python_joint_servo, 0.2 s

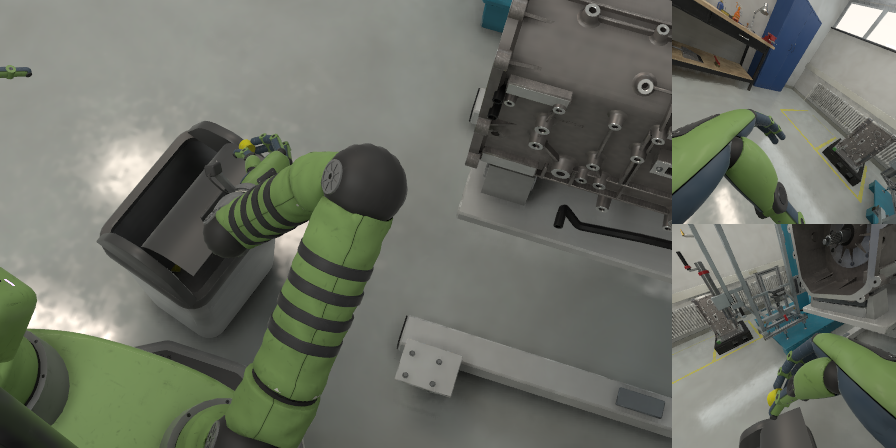R joints -4 48 18 137 33 -70 26, 573 -30 693, 51 52 -68, 72 -70 1, 18, tips 14 23 147, 23 56 144, 6 56 144. L joints 16 15 -14 143 -11 -52 61, 571 405 805, 79 -39 -48, -43 -90 2, 118, tips 15 27 141, 23 -110 144, 6 -110 144. Torso joints 280. Camera -130 -413 2358, 35 11 -93, 31 -95 0
right.servo_j([-0.062, 0.841, 0.315, 2.390, 0.580, -1.218, 0.459])
right.gripper.move(0.018)
right.move_thumb(0.014, 0.023, 0.147)
right.move_index(0.023, 0.056, 0.144)
right.move_middle(0.006, 0.056, 0.144)
left.servo_j([0.279, 0.269, -0.247, 2.487, -0.195, -0.905, 1.062])
left.gripper.move(0.118)
left.move_thumb(0.015, 0.027, 0.141)
left.move_index(0.023, -0.110, 0.144)
left.move_middle(0.006, -0.110, 0.144)
torso.move(0.280)

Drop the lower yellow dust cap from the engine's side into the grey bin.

right.servo_j([-0.143, 1.022, 0.330, 2.286, 0.623, -1.310, 0.463])
right.gripper.move(0.003)
right.move_thumb(0.015, 0.038, 0.147)
right.move_index(0.021, 0.045, 0.140)
right.move_middle(0.006, 0.049, 0.141)
left.servo_j([0.280, 0.269, -0.247, 2.487, -0.198, -0.906, 1.064])
